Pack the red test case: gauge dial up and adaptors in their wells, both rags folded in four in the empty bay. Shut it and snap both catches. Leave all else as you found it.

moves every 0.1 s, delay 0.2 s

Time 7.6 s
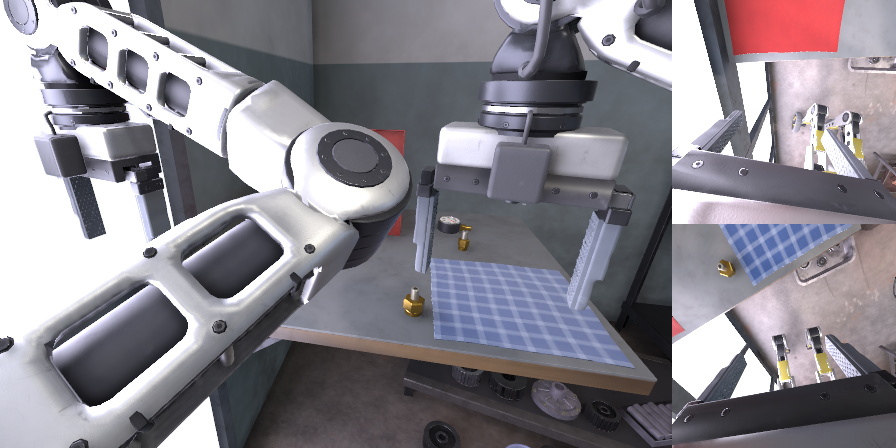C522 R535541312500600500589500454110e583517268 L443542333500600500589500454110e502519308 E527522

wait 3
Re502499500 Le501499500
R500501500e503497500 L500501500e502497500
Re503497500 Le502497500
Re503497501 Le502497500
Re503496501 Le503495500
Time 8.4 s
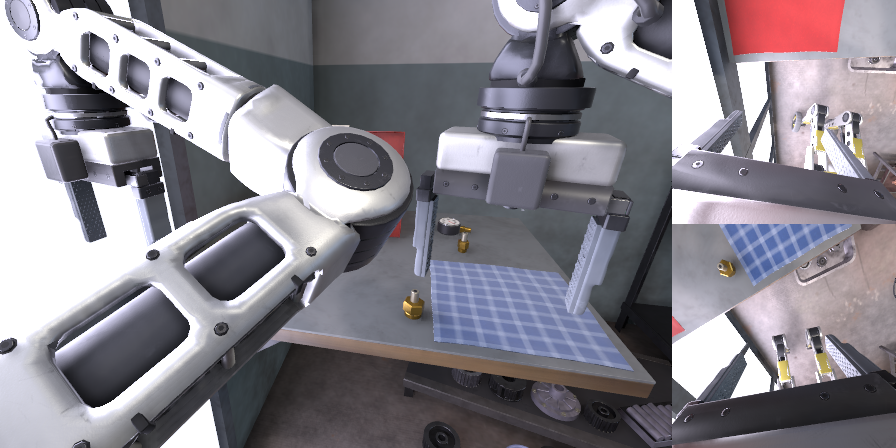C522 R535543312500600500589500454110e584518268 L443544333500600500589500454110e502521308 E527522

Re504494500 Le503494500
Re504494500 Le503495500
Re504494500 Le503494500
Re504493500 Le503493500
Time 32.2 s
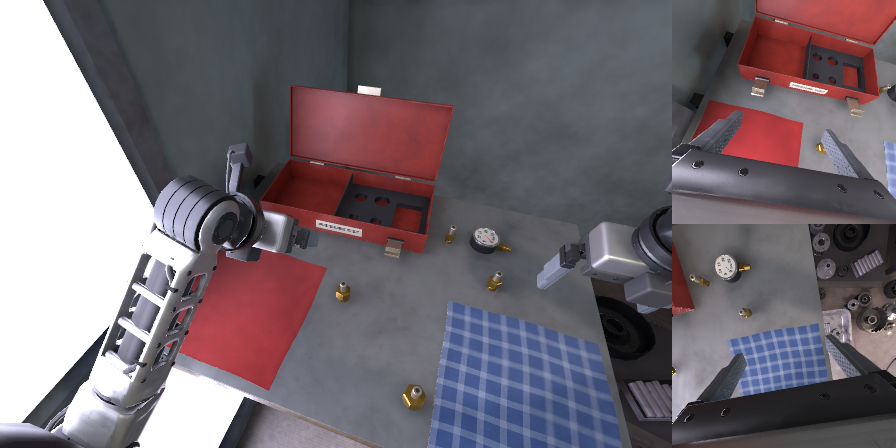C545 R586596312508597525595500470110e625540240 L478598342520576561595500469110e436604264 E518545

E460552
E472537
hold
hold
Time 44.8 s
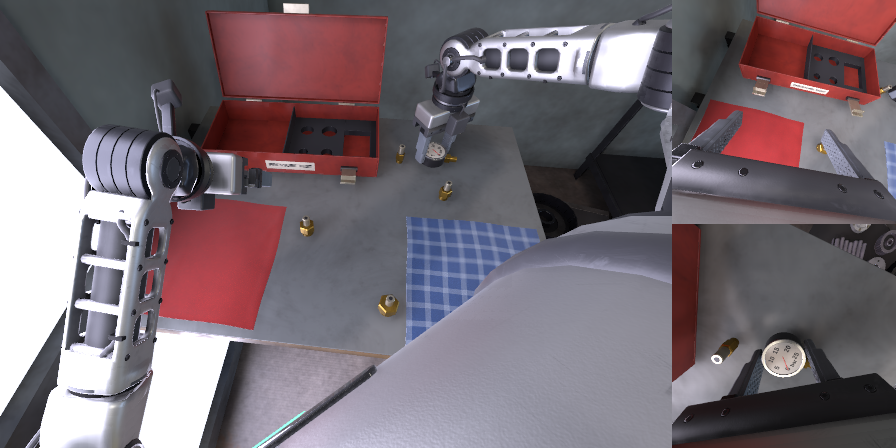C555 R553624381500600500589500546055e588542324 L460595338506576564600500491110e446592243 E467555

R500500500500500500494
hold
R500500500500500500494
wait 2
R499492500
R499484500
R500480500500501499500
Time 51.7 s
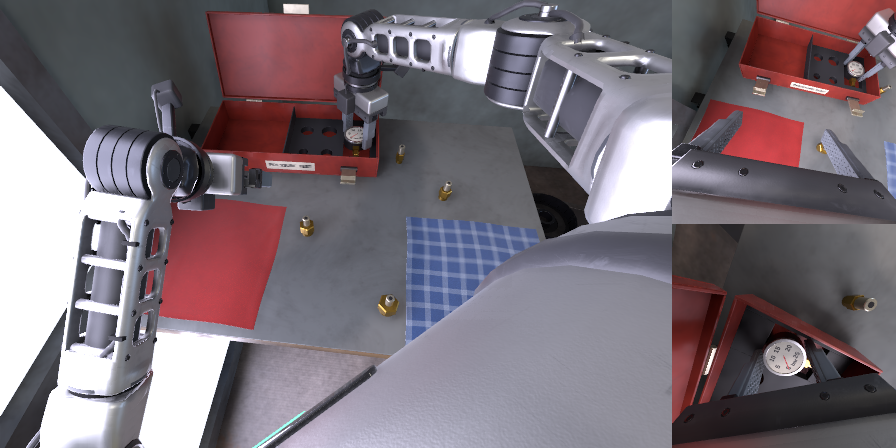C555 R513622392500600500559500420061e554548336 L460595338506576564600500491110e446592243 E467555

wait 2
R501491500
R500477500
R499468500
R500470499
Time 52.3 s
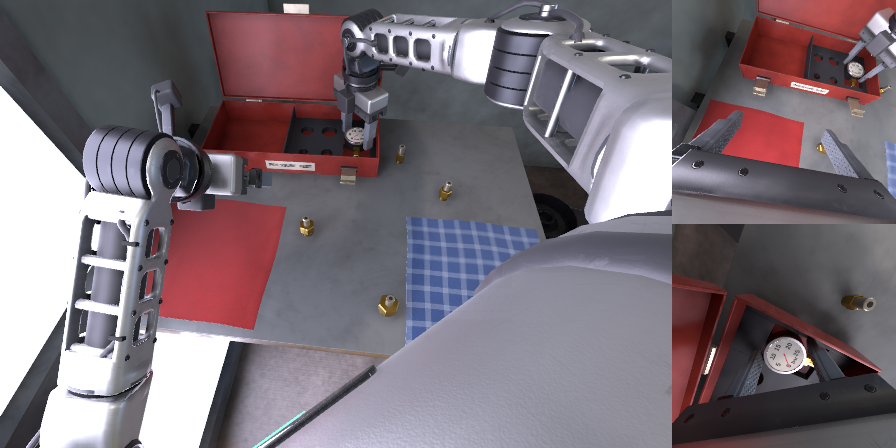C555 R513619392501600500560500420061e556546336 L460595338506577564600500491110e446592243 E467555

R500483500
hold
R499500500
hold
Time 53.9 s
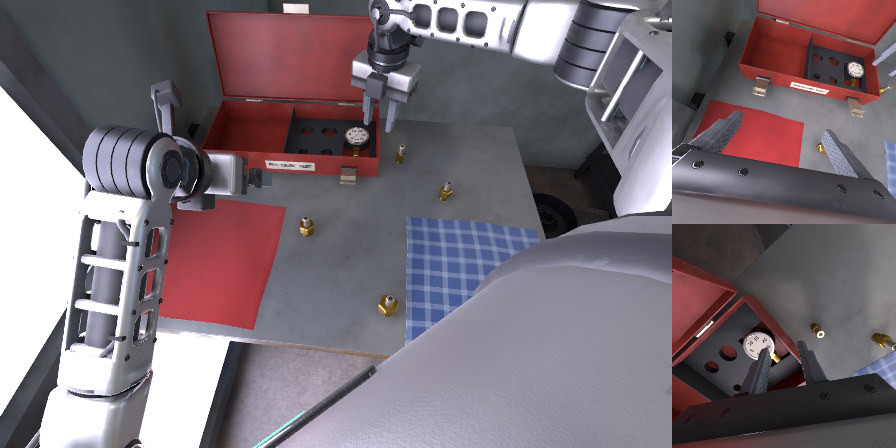C555 R525609386500600500589500455037e573541333 L460595338506576564600500491110e446592243 E467555

R513499494499485500503
R513499494499486500500
R513500494500487500497
R510503494500489500500
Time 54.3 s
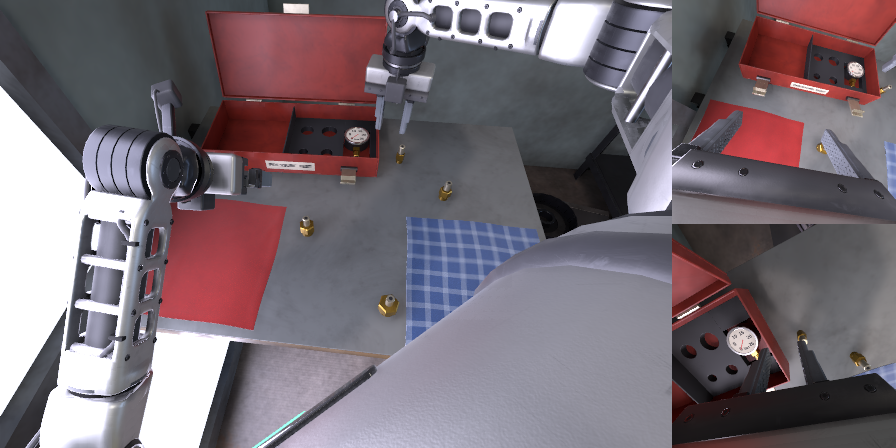C555 R530608383500600500597500474038e578540331 L460595338506576564600500491110e446592243 E467555

R508507494500491500500
R507508494500492500500
R506509494500493500500
R503512497500495500500
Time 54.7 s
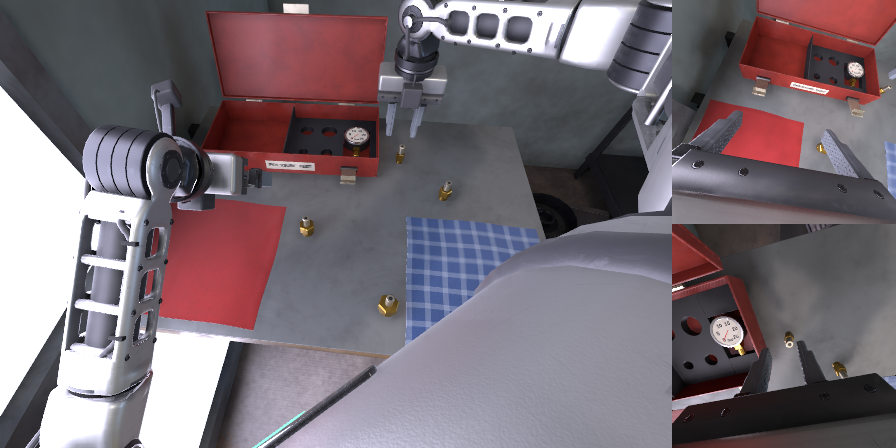C555 R534610381500600500600500491035e582540329 L460595338506576564600500491110e446592243 E467555

R501516500
R499518500
R499517499
R499510500
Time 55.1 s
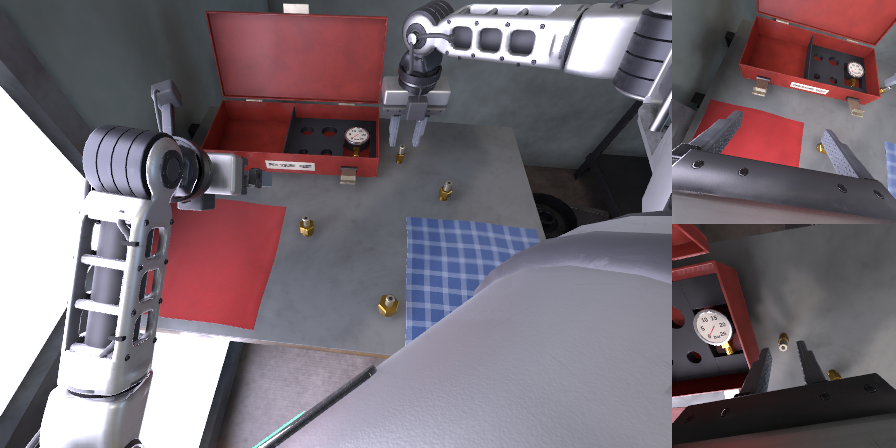C555 R536615379500600500600500499035e583541328 L460595338506576564600500491110e446592243 E467555

R500503500
hold
hold
R500500500500500500494
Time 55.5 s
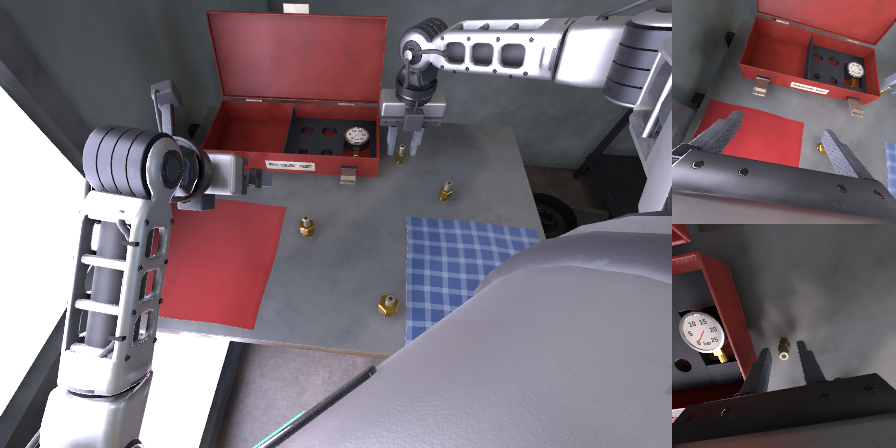C555 R536620379500600500600500499035e582543328 L460595338506576564600500491110e446592243 E467555

hold
R500500500500500500494
hold
R500500500500500500494
hold
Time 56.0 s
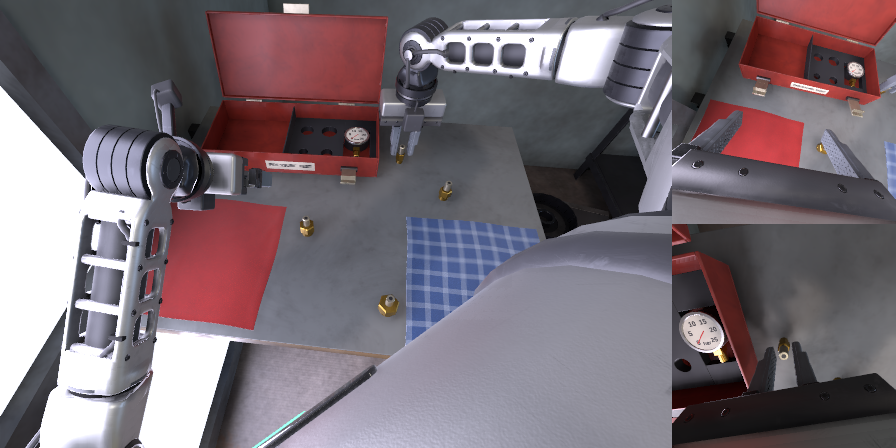C555 R536620379500600500600500499023e582543328 L460595338506576564600500491110e446592243 E467555

R500500500500500500494
hold
R500499500500500500496
hold
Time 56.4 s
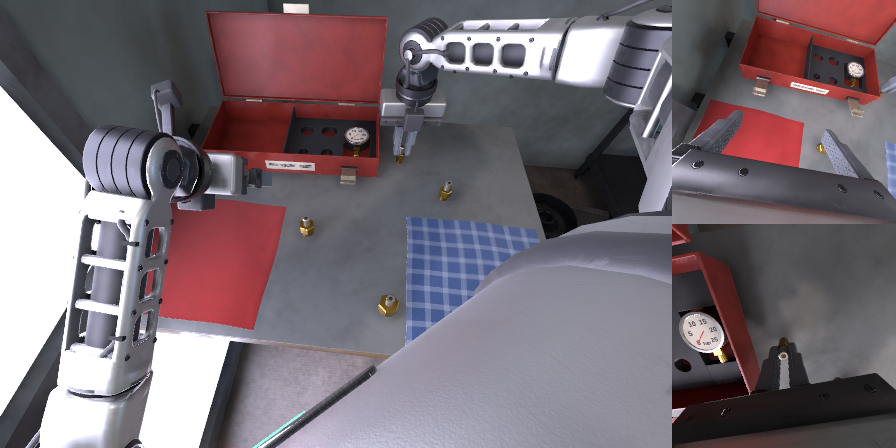C555 R536620379500600500600500499012e582543328 L460595338506576564600500491110e446592243 E467555

R500500500500500500496
hold
R500500500
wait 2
R500487500
R500475500500501500500
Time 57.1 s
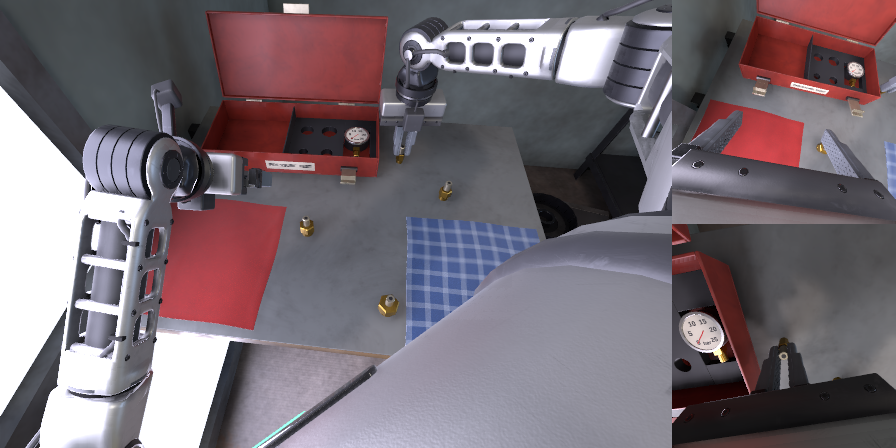C555 R536620379500600500600500499011e582543328 L460595338506576564600500491110e446592243 E467555

R500470499
R500471500
R495478500
R489485500
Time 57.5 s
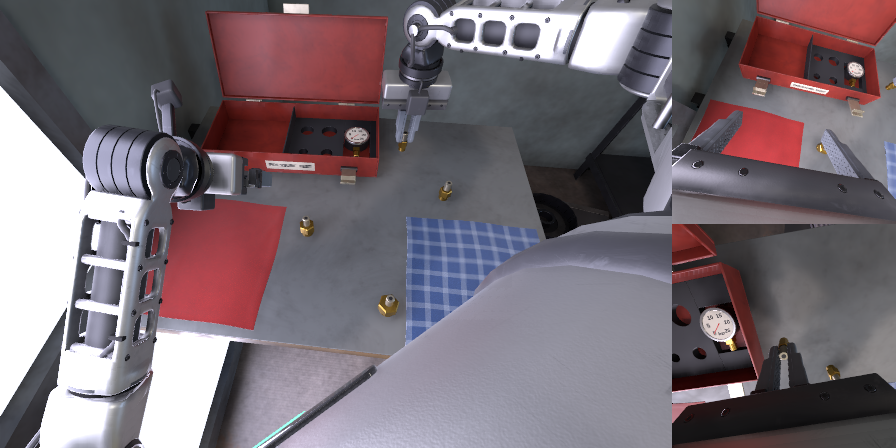C555 R536609379500600500600500498011e584540328 L460595338506576564600500491110e446592243 E467555

R487488500e493494505
R485489501
R477493501500499500500
R468498502500497500500
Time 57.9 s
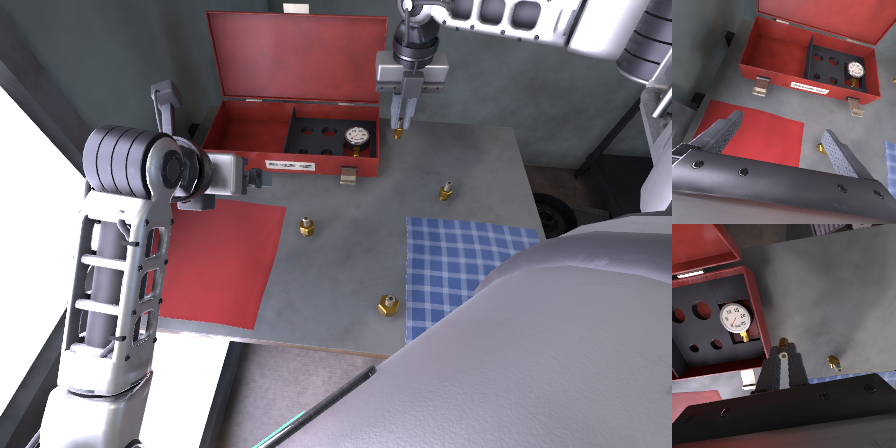C555 R530602379500600500600500498011e582537329 L460595338506576564600500491110e446592243 E467555

R463500503500496500500
R463500503500497500500
R465500503501497500500
R466500502501497501500
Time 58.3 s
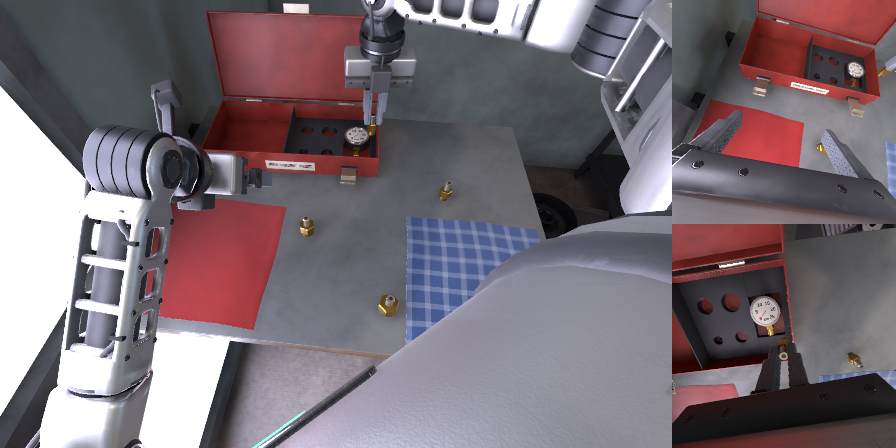C555 R517601380500600500600500502011e573538333 L460595338506576564600500491110e446592243 E467555

R465501502500497501500
R464501502500497500500
R463500502500497500500
R465500502501497500500
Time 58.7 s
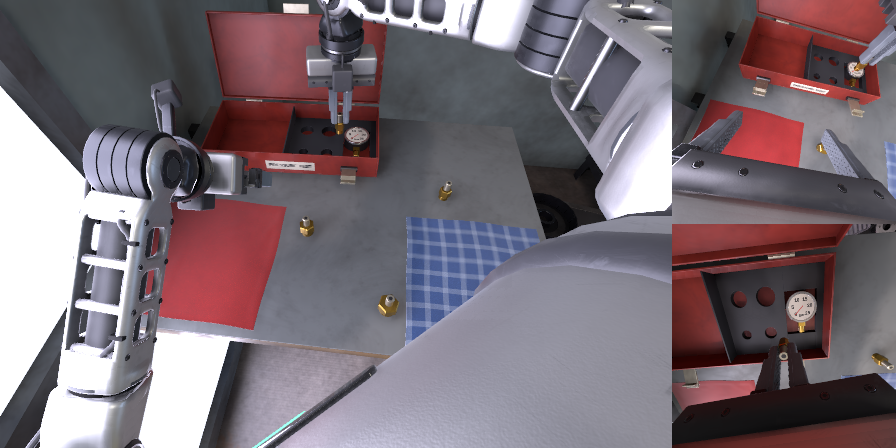C555 R499602381500600500600500507011e556540337 L460595338506576564600500491110e446592243 E467555

R474503502501498500500
R483507502
R487509501
R488509501
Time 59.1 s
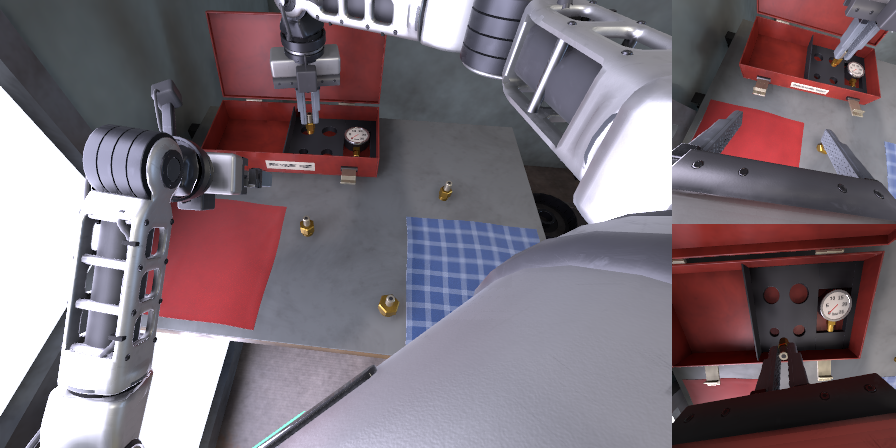C555 R488603382500600500600500510011e546540338 L460595338506576564600500491110e446592243 E467555

R492510501
R497512500
R500513500
R500512500
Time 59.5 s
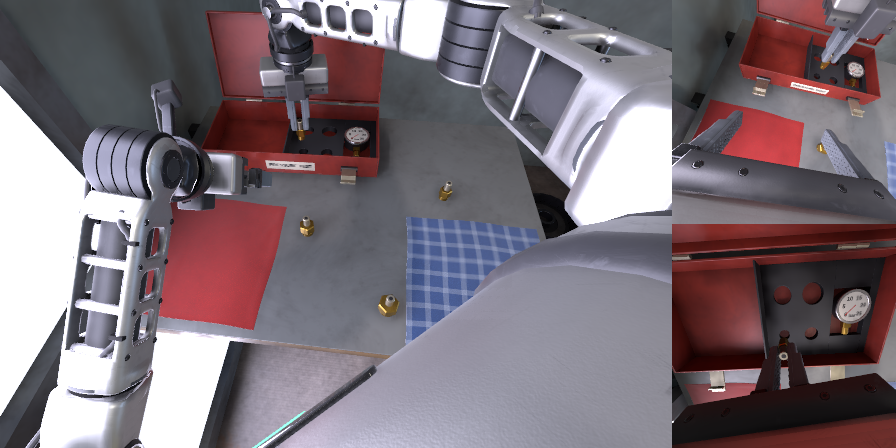C555 R484608382500600501600500510011e540543337 L460595338506576564600500491110e446592243 E467555

R500507500
hold
hold
R500500500
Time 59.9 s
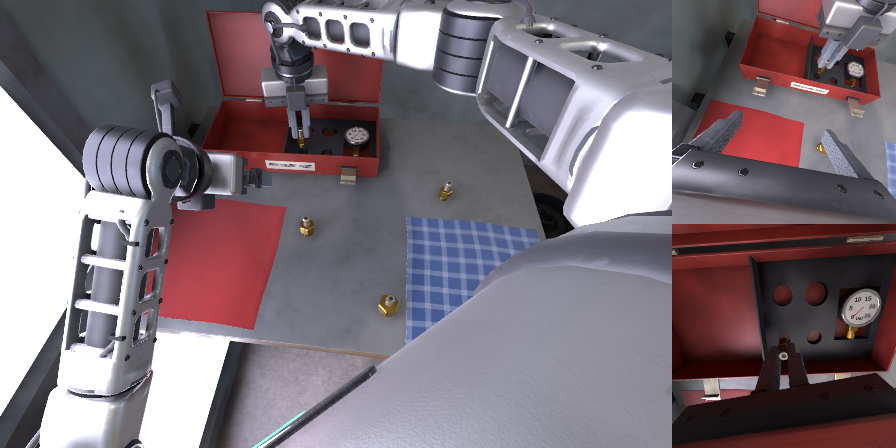C555 R484611382500600501599500510011e539544337 L460595338506576564600500491110e446592243 E467555

hold
R500504499
R500509498499499500500
R500510498
R500508499500500500500
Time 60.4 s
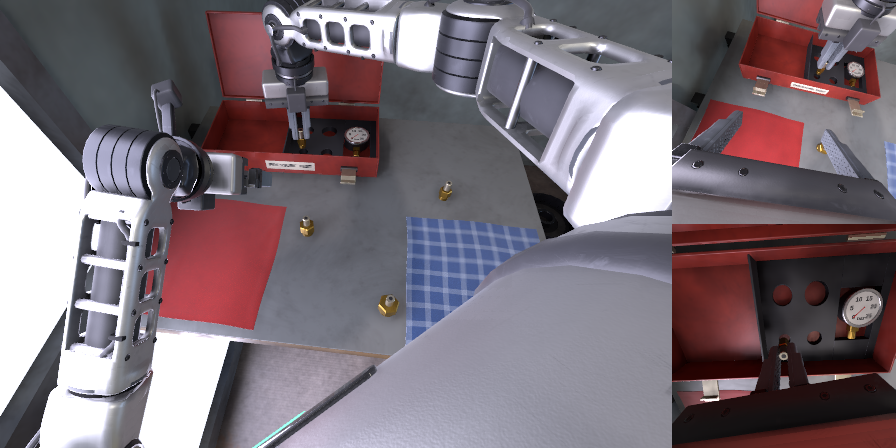C555 R484613382500600500599500510011e539545337 L460595338506576564600500491110e446592243 E467555

R501507500
R501507499
R500505499
hold
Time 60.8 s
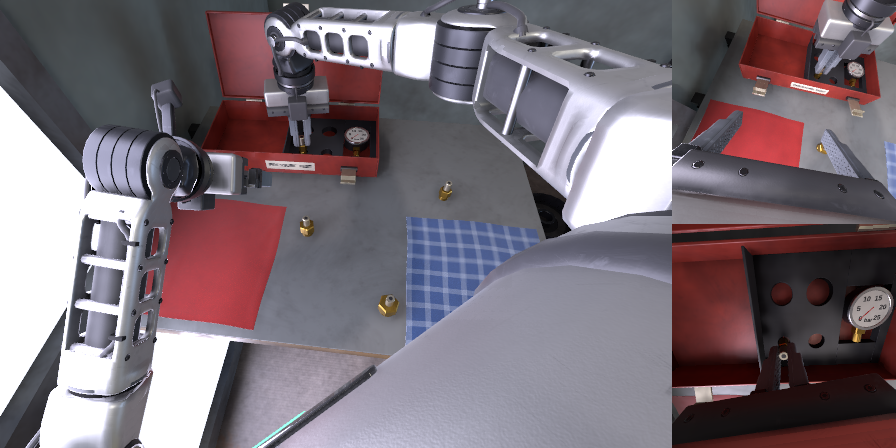C555 R484616382500600500599500511011e538547336 L460595338506576564600500491110e446592243 E467555

hold
hold
R500500500500500500515
hold
hold
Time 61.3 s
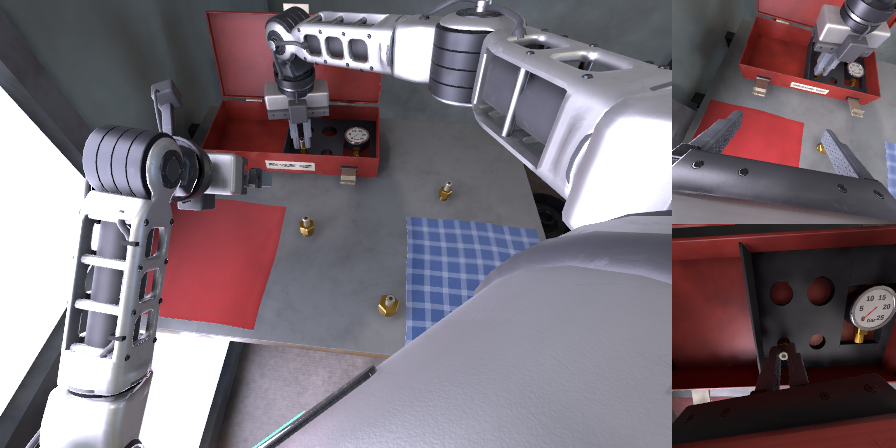C555 R484617381500600500599500511019e538547336 L460595338506576564600500491110e446592243 E467555

hold
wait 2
R500493500
R499487500
R499485501
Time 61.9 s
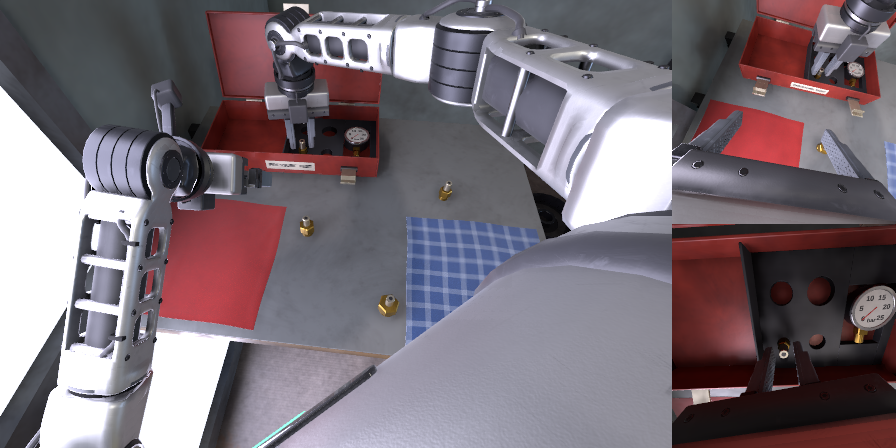C555 R484617381500600500599500511026e538547336 L460595338506576564600500491110e446592243 E467555

R501485501
R509483498
R519484493
R532490488500501500500
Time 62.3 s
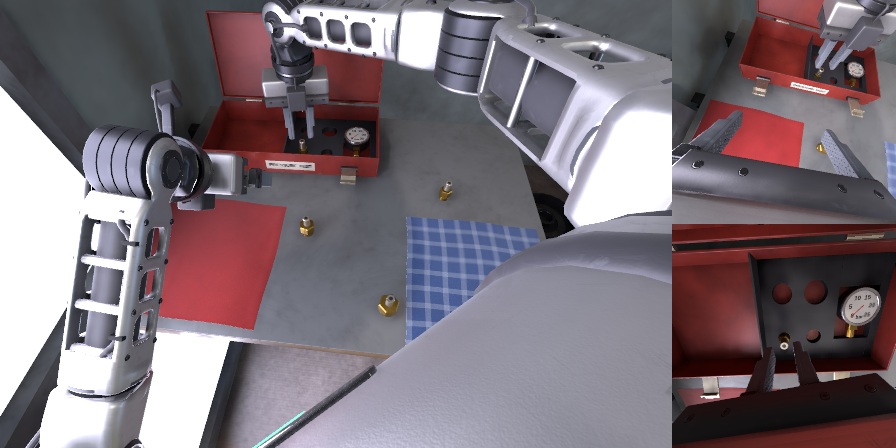C555 R484610381500600500599500511026e539544337 L460595338506576564600500491110e446592243 E467555

R542497484500503500500
R546501482500503500500
R545502482500503500500
R545503482499503500500
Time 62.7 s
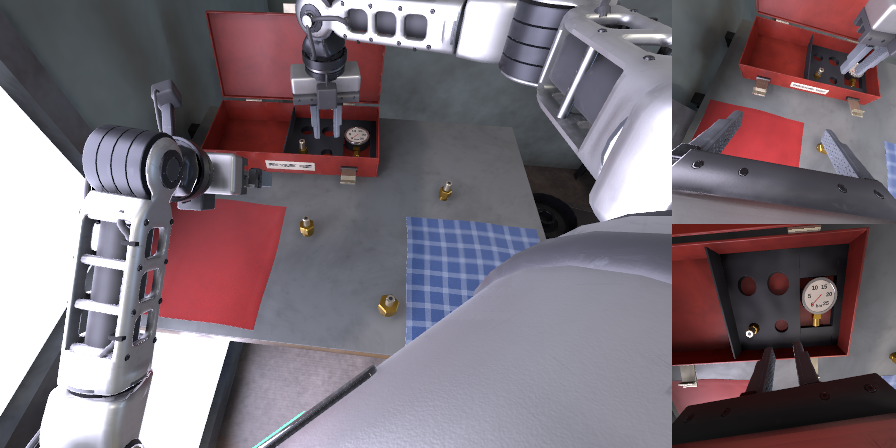C555 R502607375500600501600500508026e563542336 L460595338506576564600500491110e446592243 E467555

R545503483499502500500
R545503483499502500500
R544501482499503500500
R544501481499503500500
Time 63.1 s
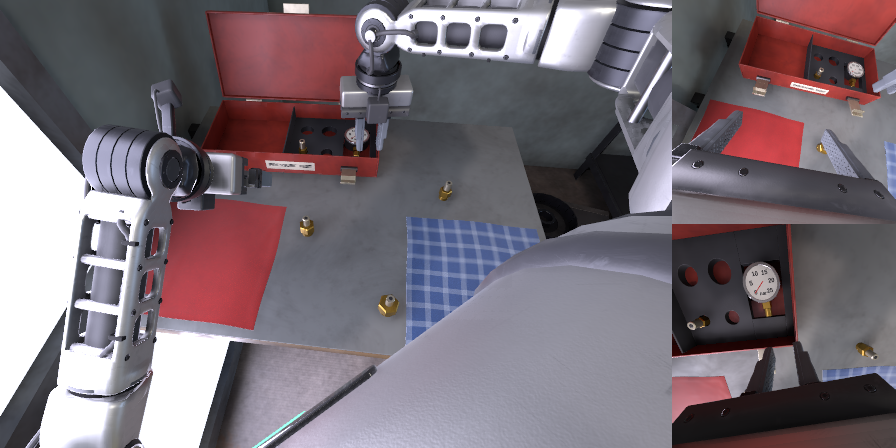C555 R520607368500600501600500504026e578540331 L460595338506576564600500491110e446592243 E467555

R545501481500503500500
R546501482
R545503483499502499500
R537509486
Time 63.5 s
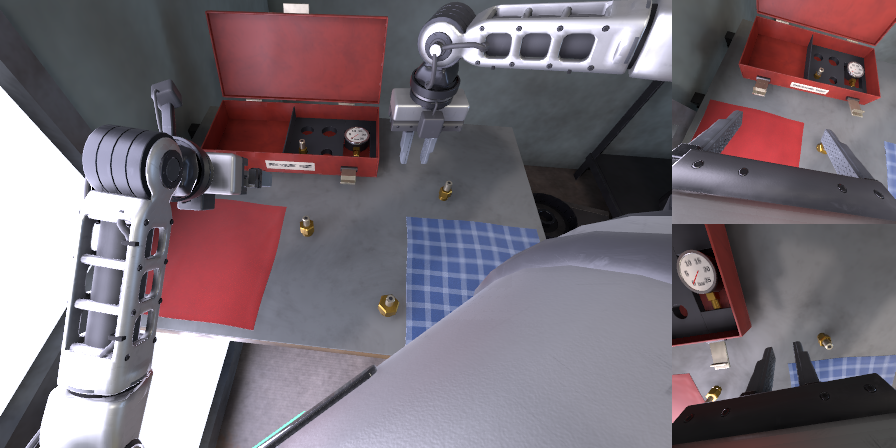C555 R542608359499600501600501500026e599535317 L460595338506576564600500491110e446592243 E467555

R527516490500501500500
R515518495
R505517498
R500516500
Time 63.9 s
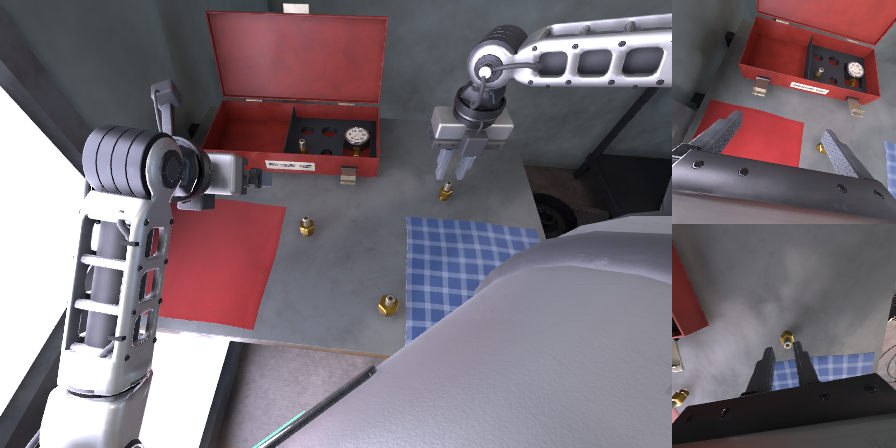C555 R554613354500600500600500498026e605532310 L460595338506576564600500491110e446592243 E467555

R499515501
R500510500
hold
hold
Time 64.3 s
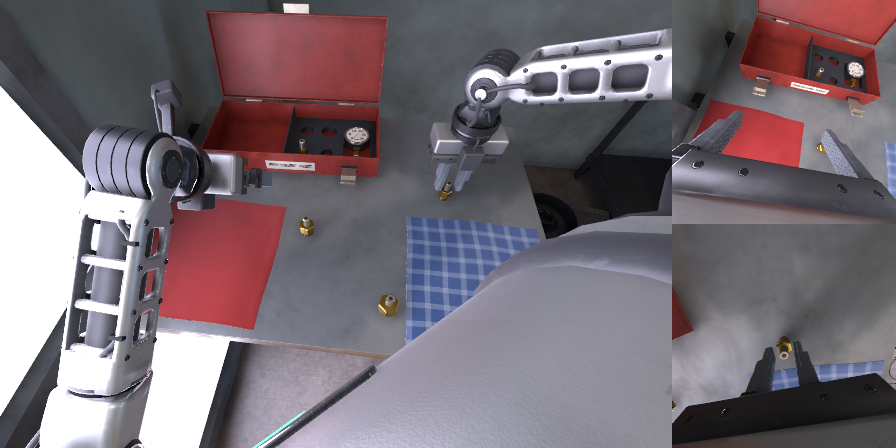C555 R555620354500600500600500498026e604533311 L460595338506576564600500491110e446592243 E467555

hold
R500500500500500500494
hold
R500500500500500500494
hold
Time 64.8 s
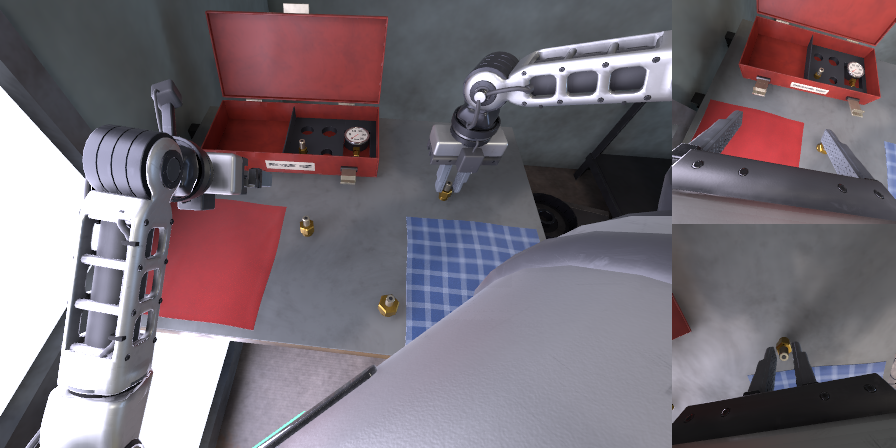C555 R555620354500600500600500498020e604533311 L460595338506576564600500491110e446592243 E467555

R500500500500500500495
hold
R500499500500500500496
hold
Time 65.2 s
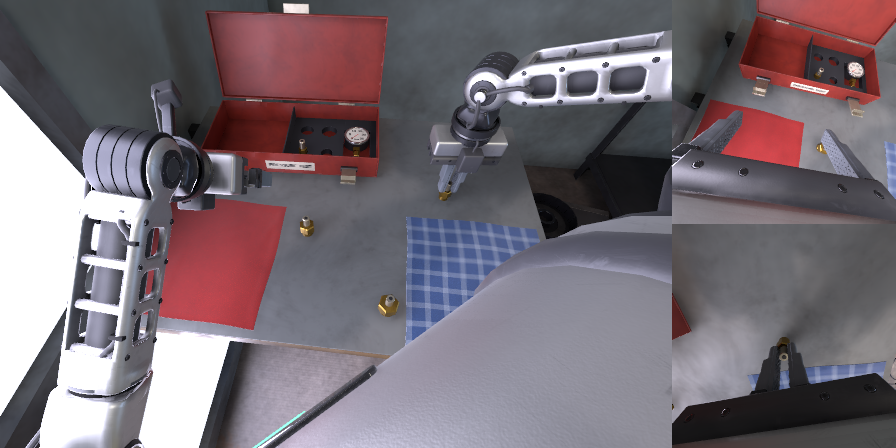C555 R555620354500600500600500498011e604533311 L460595338506576564600500491110e446592243 E467555

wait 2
R499494501
R499488501
R499485501
R497484501499499500500
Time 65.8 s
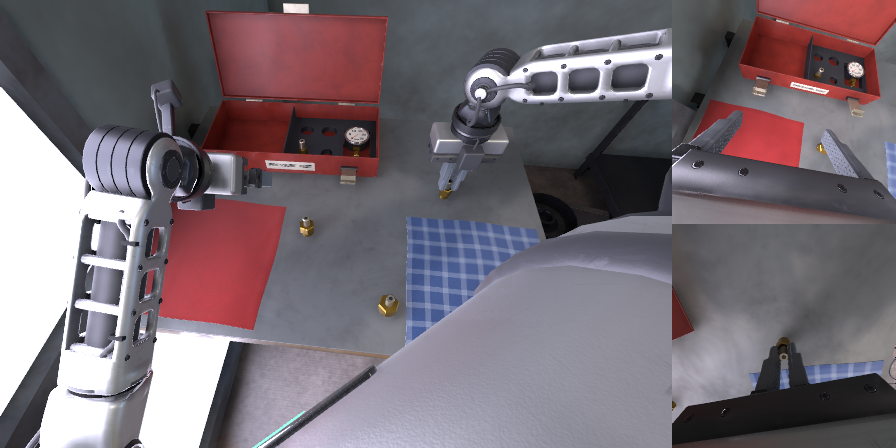C555 R554618354500600501600500498011e604533311 L460595338506576564600500491110e446592243 E467555

R488481505
R478479509
R474478511
R473479512
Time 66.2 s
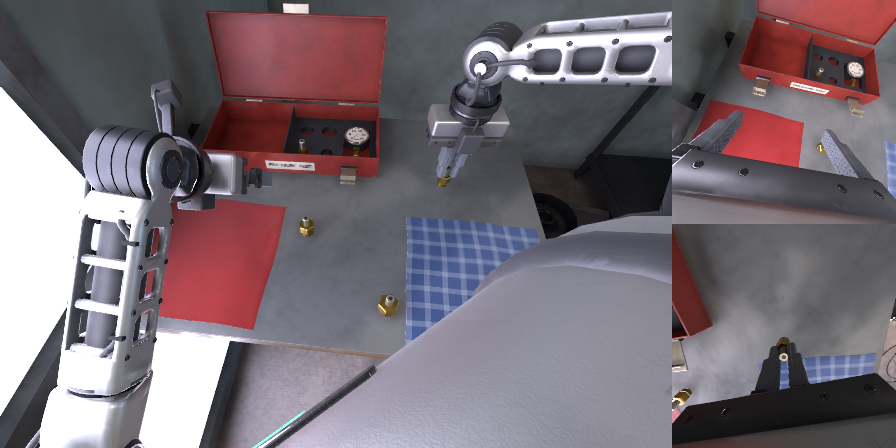C555 R549609356500600500600500499011e603533313 L460595338506576564600500491110e446592243 E467555

R469487514500499500500e478504521
R464495517500498500500
R462499518501497500500
R462500517501497500500
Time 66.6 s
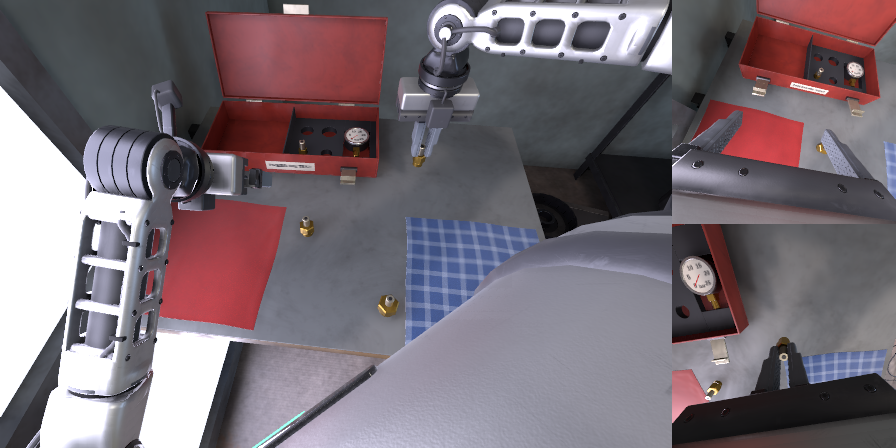C555 R537604362500600499600500500011e597535319 L460596338506576564600500491110e446592243 E467555

R463499518500497500500
R463499518500497500500
R463500517501496500500
R463499516501496500500
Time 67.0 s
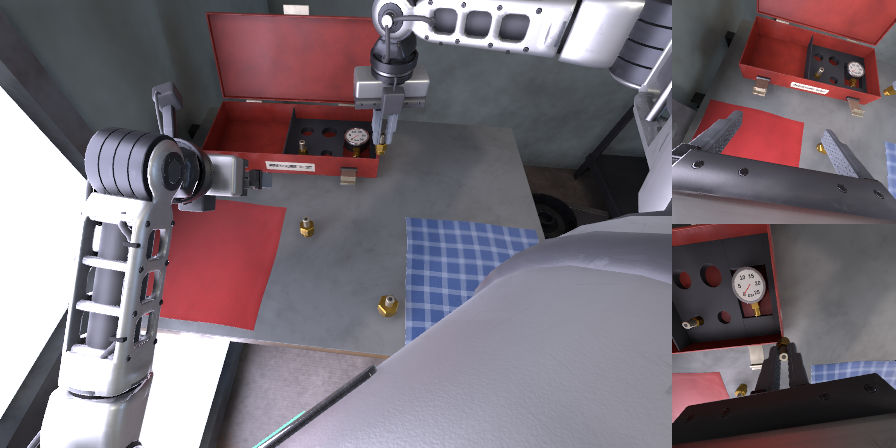C555 R521603370500600499600500505011e582539329 L460596338506576564600500491110e446592243 E467555

R463499517500497500500
R464500518500498500500
R470506515501498500500
R478512510
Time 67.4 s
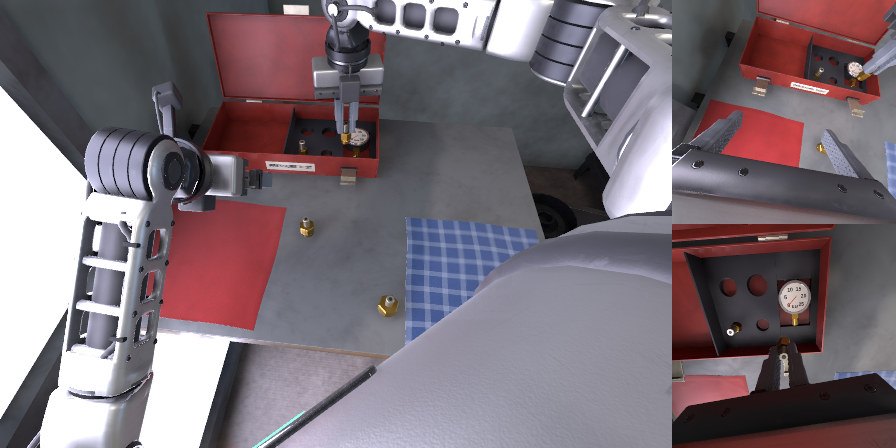C555 R504603377500600499600500510011e565541335 L460596338506576564600500491110e446592243 E467555

R489515505
R496515502
R500514501
R500513500
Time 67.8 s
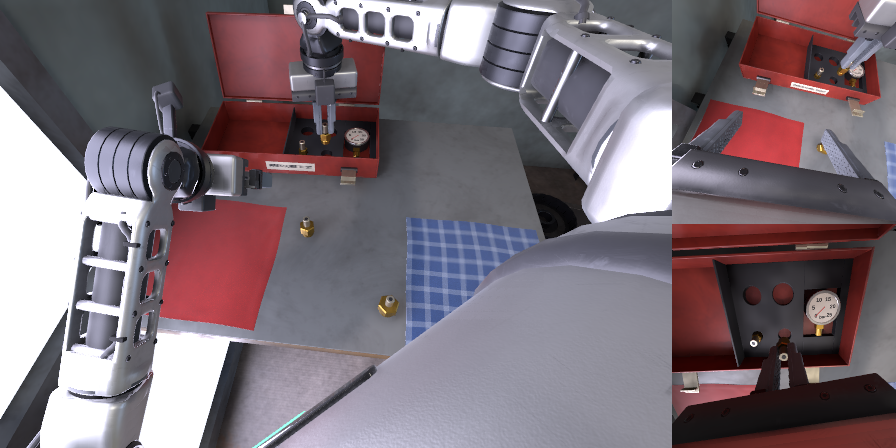C555 R496609381501600500599499511011e552544337 L460596338506576564600500491110e446592243 E467555

R500508500
hold
R500500500
hold
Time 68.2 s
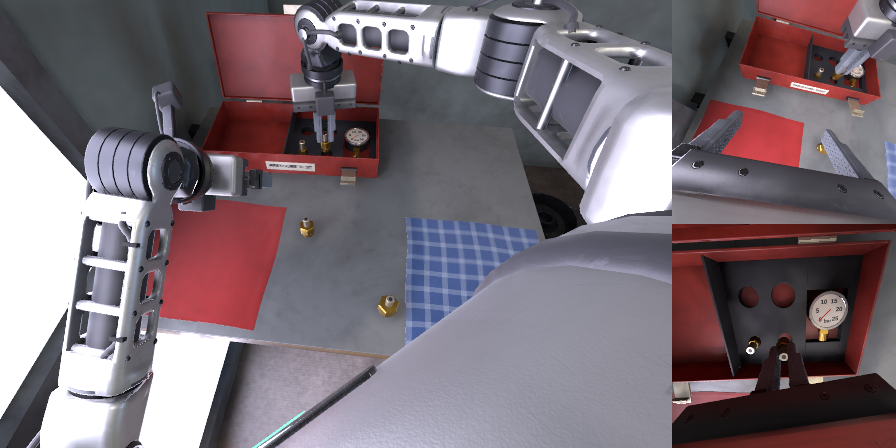C555 R496613381500600500599500511011e551546337 L460596338506576564600500491110e446592243 E467555

hold
R501501500500501501500
R502502499
R502504499
R501505500
R500506500
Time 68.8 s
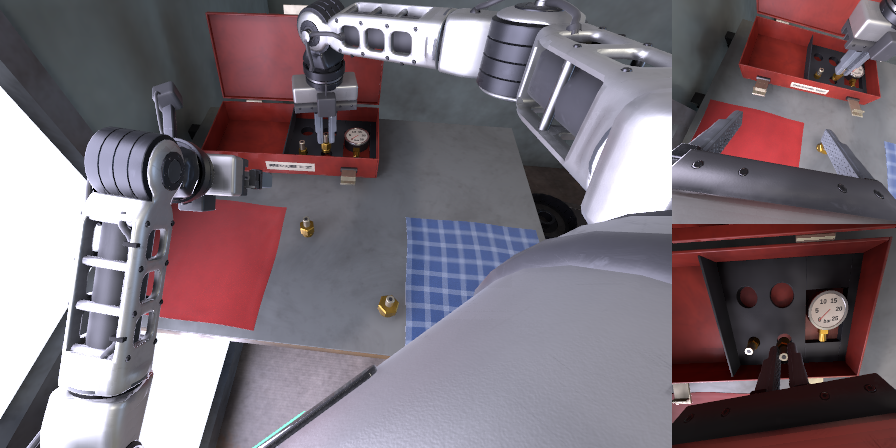C555 R496614381499600500599501510011e552546336 L460596338506576564600500491110e446592243 E467555

R500506499
R500505499
R500504500
R500503500
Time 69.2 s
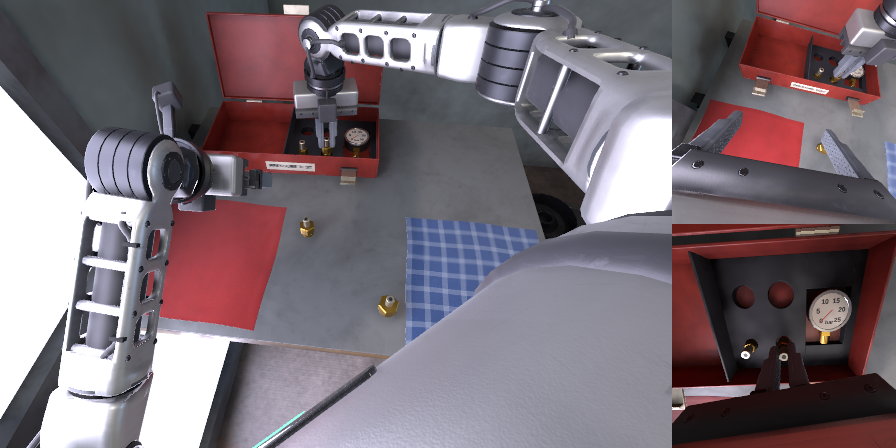C555 R497617381500600500599500510011e552547336 L460596338506576564600500491110e446592243 E467555

R500501500
hold
hold
R500500500500500500515
hold
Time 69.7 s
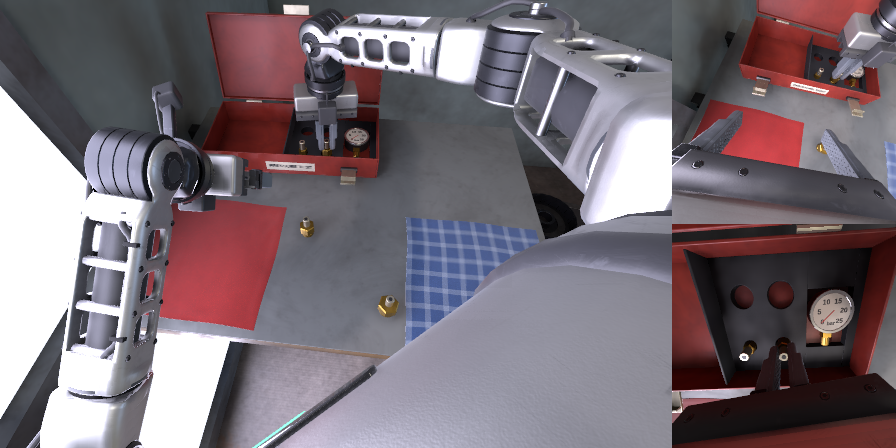C555 R497618381500600500599500510011e552548336 L460596338506576564600500491110e446592243 E467555

hold
hold
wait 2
R500493500500500500506 L492498486499500500500
R500487500 L484496472498500500500
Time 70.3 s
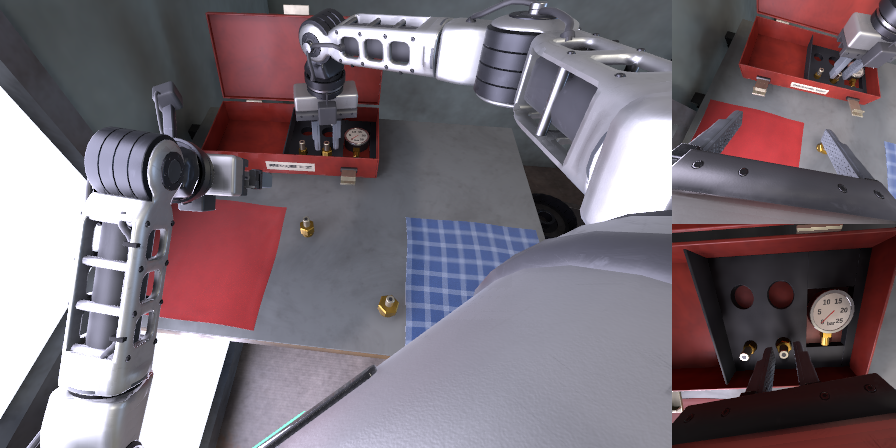C555 R497618381500600500599500510026e551548336 L460596338506576564600500491110e446592243 E467555

R500484499500499500500 L482496467497500500500
R500484498 L482496467497500501500
R500484493e507489502 L482496467497500501500
R498483485501500500500e511489502 L481496466496500500500
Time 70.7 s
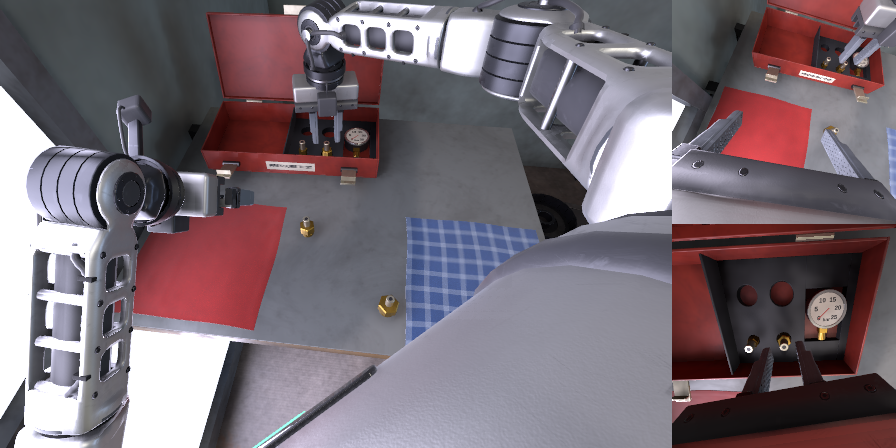C555 R497611380500600500599500511032e553545337 L453594325505579562600500491110e441595235 E467555

R496489476503498500500 L481496466496500500500
R496498470505496501500 L482496469497500501500
R495502467506496501500 L489497480
R494503466506496501500 L496499493499500500500
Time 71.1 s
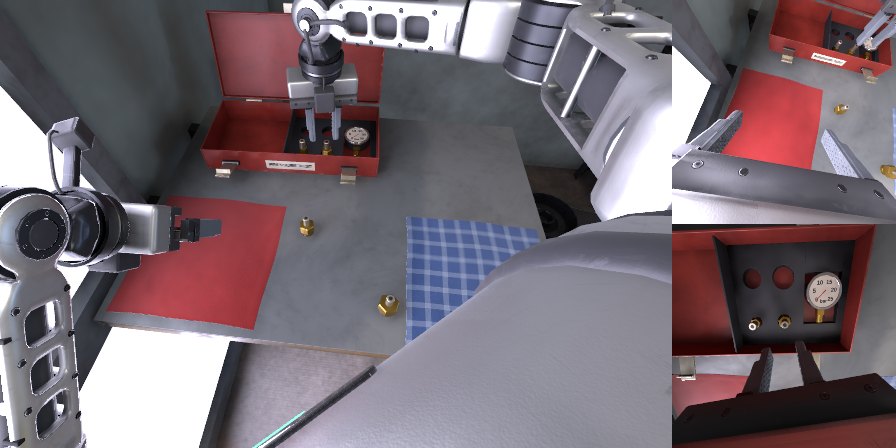C555 R495606371499600505599500514032e560542336 L445591310505581558600500491110e436597228 E467555

R494504466506496501500
R494504465506495502500
R494503465506495502500
R493503465506496501500
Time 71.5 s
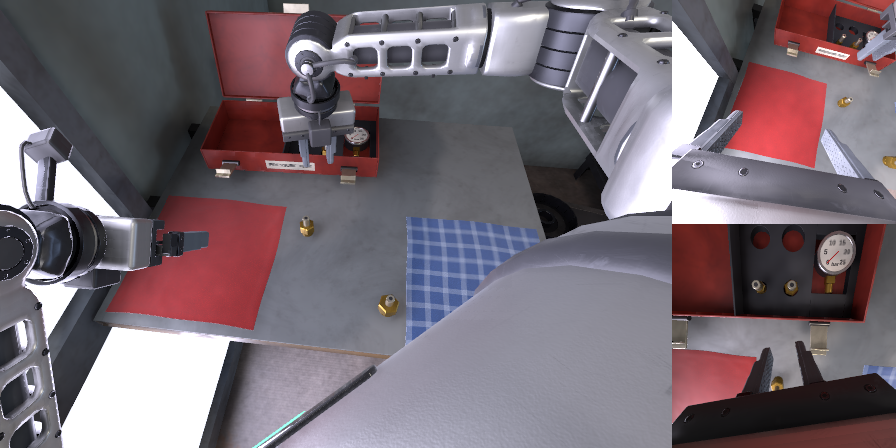C555 R493607357497599514598500520032e564542335 L444591308505582557600500491110e436598227 E467555

R493503466506496501500
R493504468506496501500
R495510472504497501500
R496516478
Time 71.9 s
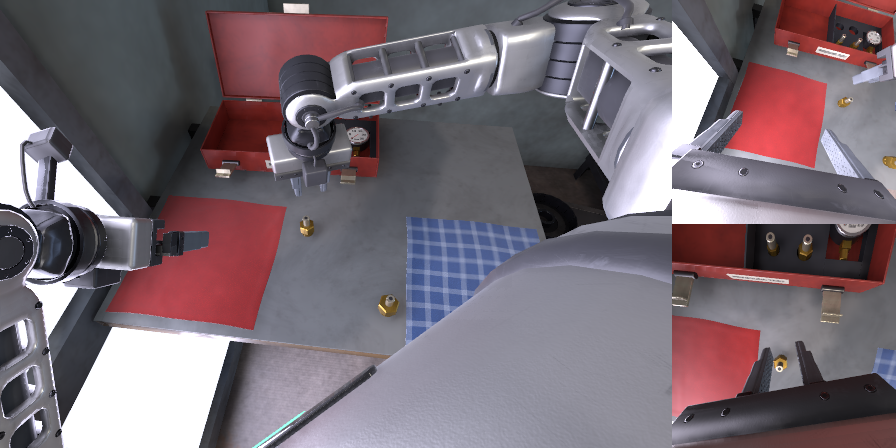C555 R489609340493597524596500527032e564545335 L444591309505582557600500491110e436598227 E467555

R497511488
R499504496
hold
hold
